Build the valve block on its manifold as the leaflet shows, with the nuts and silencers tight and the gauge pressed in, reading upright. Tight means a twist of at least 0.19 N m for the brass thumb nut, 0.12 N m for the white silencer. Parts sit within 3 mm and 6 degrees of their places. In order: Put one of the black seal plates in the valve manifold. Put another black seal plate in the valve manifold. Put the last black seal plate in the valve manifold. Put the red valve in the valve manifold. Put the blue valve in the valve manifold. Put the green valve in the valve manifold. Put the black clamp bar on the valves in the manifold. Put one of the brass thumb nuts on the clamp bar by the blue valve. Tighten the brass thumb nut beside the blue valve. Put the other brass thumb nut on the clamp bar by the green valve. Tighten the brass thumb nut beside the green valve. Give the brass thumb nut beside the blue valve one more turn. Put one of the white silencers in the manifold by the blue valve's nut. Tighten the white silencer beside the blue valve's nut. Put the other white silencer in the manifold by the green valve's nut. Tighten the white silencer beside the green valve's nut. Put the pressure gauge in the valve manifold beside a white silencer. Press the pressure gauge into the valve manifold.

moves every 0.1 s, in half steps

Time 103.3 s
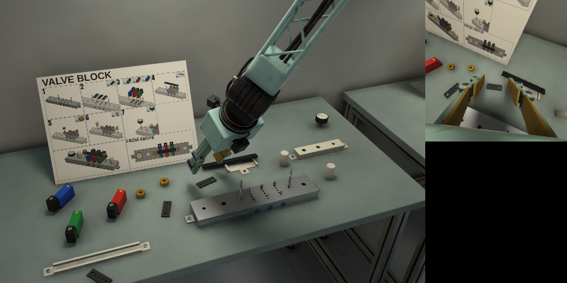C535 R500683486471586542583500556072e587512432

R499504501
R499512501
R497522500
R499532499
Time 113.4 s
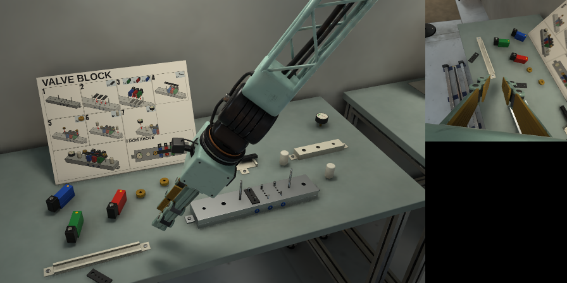C535 R474675426450586513516494598038e588509410

R404508438501530507500
R405508440500530508500
R408510440499530510500
R418512447500528511500
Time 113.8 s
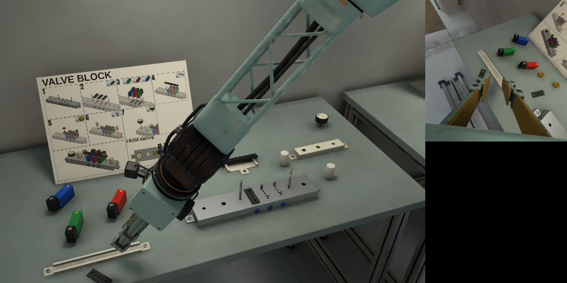C535 R454678412452585524539496592038e575519397

R428512454500524511500
R446516466499518510500
R465518479499510507500
R479514490499504507500
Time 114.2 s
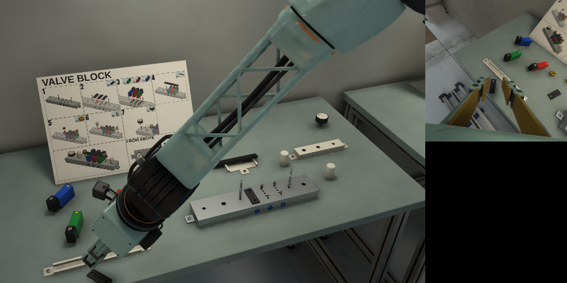C535 R443681404453583530552499585038e566528389

R493510496
hold
hold
hold
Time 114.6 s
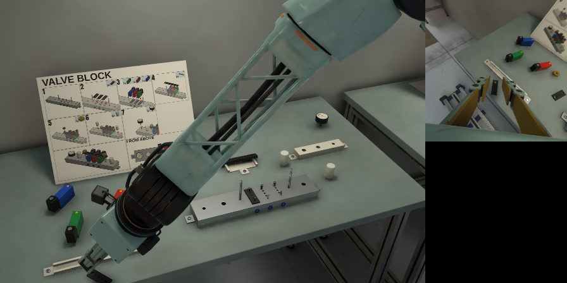C535 R442682404451582530552500585038e565529389

R499506501
R500512500
R500524500
R500532500
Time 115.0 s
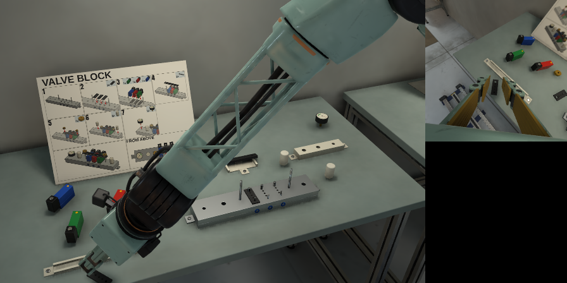C535 R442685404451582530552500585038e564530389

R499542499
R499546499
R500538500
R500526500
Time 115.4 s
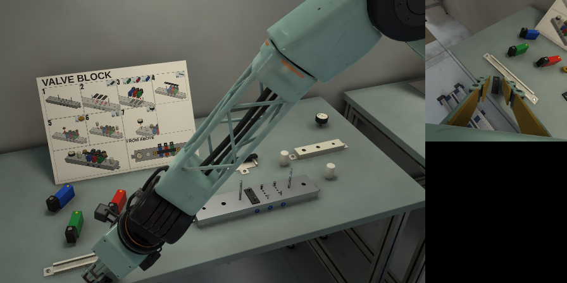C535 R441693404451582530552500585038e560535388

R501516499500498500500
R500510500
R500502500
hold
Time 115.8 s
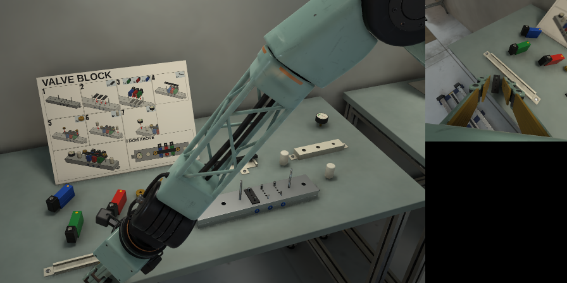C535 R442696403451582530552500586038e559537388

hold
R500502500500500500490
R500502500500500500490
R500502500500500500490
R500502500500500500490
R500502500500500500490
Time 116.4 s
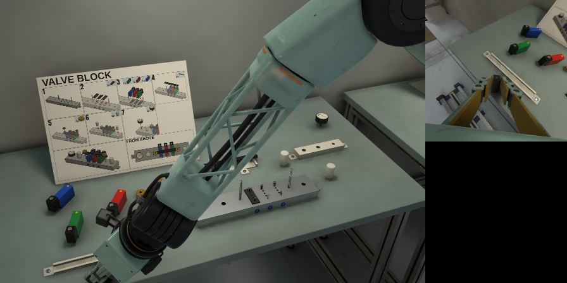C535 R442696403451582530552500586028e559537388

R500500500500500500490
R500500500500500500478
hold
hold
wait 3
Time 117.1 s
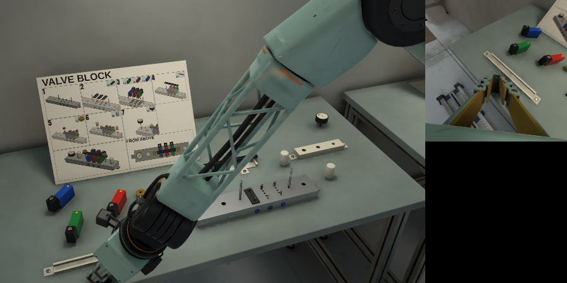C535 R442696403451582530552500586021e559537388

R500494500
R503486503
R514472508499504499500
R527462518499506499500
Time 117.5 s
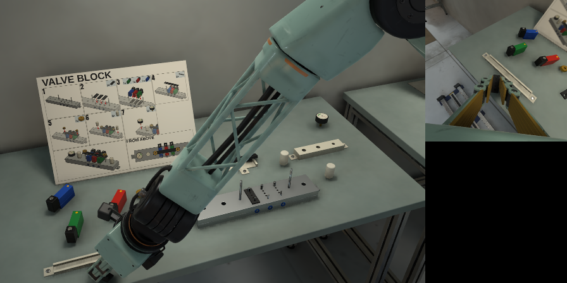C535 R443692405451582530553500585021e561534388

R552462532499510499500
R572468546499514496500
R585474553499518496500
R589478558500520494500
